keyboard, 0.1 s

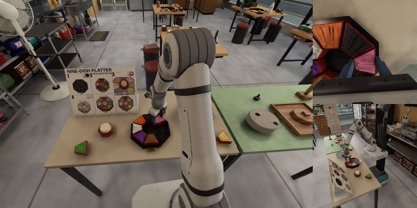R 9 648 518, 0 100 0, 64 0 77, 57. Base. Camera 1486, 0 70 71, 100 0 0

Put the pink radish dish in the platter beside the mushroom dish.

> z9
